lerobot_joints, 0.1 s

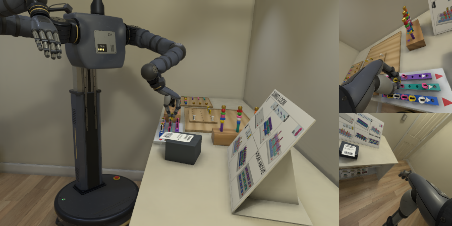R joints 67 97 -48 130 78 -77 46, 415 -400 351, 0 0 -100, 98 -18 0, 96, tips 15 -30 113, 21 123 113, 4 124 114, -13 124 110, -29 118 91. L joints 77 9 -100 81 56 -107 141, 543 70 99, 0 2 -100, -38 -93 -2, 2, tips 15 -39 124, 24 -53 125, 6 -57 125, -10 -43 56, -22 -42 51. Torso joints 749. Base. Camera 1311 -761 410, -66 70 -26, 72 69 4
{"right_j1.pos": 67.2, "right_j2.pos": 96.7, "right_j3.pos": -48.0, "right_j4.pos": 129.6, "right_j5.pos": 78.2, "right_j6.pos": -76.9, "right_j7.pos": 45.7, "right_grip.pos": 100, "right_thumb_x.pos": 14.9, "right_thumb_y.pos": -29.9, "right_thumb_z.pos": 112.7, "right_index_x.pos": 21.3, "right_index_y.pos": 122.9, "right_index_z.pos": 113.3, "right_middle_x.pos": 4.2, "right_middle_y.pos": 124.0, "right_middle_z.pos": 114.4, "right_ring_x.pos": -12.6, "right_ring_y.pos": 124.1, "right_ring_z.pos": 110.0, "right_little_x.pos": -28.9, "right_little_y.pos": 118.4, "right_little_z.pos": 91.1, "left_j1.pos": 76.7, "left_j2.pos": 9.2, "left_j3.pos": -100.1, "left_j4.pos": 80.8, "left_j5.pos": 55.6, "left_j6.pos": -106.7, "left_j7.pos": 141.3, "left_grip.pos": 2, "left_thumb_x.pos": 15.0, "left_thumb_y.pos": -38.6, "left_thumb_z.pos": 124.0, "left_index_x.pos": 24.3, "left_index_y.pos": -53.4, "left_index_z.pos": 125.4, "left_middle_x.pos": 5.8, "left_middle_y.pos": -56.9, "left_middle_z.pos": 124.8, "left_ring_x.pos": -10.2, "left_ring_y.pos": -42.7, "left_ring_z.pos": 56.3, "left_little_x.pos": -22.1, "left_little_y.pos": -42.0, "left_little_z.pos": 51.4, "t1.pos": 749.3, "forward.pos": 0.0, "left.pos": 0.0, "turn_left.pos": 0.0}

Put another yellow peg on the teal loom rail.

{"right_j1.pos": 67.3, "right_j2.pos": 96.6, "right_j3.pos": -47.9, "right_j4.pos": 129.7, "right_j5.pos": 78.2, "right_j6.pos": -77.0, "right_j7.pos": 45.8, "right_grip.pos": 100, "right_thumb_x.pos": 14.8, "right_thumb_y.pos": -30.2, "right_thumb_z.pos": 112.5, "right_index_x.pos": 21.3, "right_index_y.pos": 123.4, "right_index_z.pos": 112.8, "right_middle_x.pos": 4.3, "right_middle_y.pos": 123.5, "right_middle_z.pos": 114.2, "right_ring_x.pos": -12.5, "right_ring_y.pos": 123.9, "right_ring_z.pos": 110.5, "right_little_x.pos": -29.2, "right_little_y.pos": 119.6, "right_little_z.pos": 89.8, "left_j1.pos": 74.9, "left_j2.pos": 7.0, "left_j3.pos": -101.4, "left_j4.pos": 77.8, "left_j5.pos": 53.1, "left_j6.pos": -103.7, "left_j7.pos": 139.9, "left_grip.pos": 0, "left_thumb_x.pos": 16.0, "left_thumb_y.pos": -46.3, "left_thumb_z.pos": 121.7, "left_index_x.pos": 23.0, "left_index_y.pos": -50.0, "left_index_z.pos": 124.5, "left_middle_x.pos": 5.7, "left_middle_y.pos": -53.1, "left_middle_z.pos": 123.2, "left_ring_x.pos": -10.6, "left_ring_y.pos": -42.2, "left_ring_z.pos": 56.6, "left_little_x.pos": -21.7, "left_little_y.pos": -42.0, "left_little_z.pos": 51.5, "t1.pos": 749.4, "forward.pos": 0.0, "left.pos": 0.0, "turn_left.pos": 0.0}
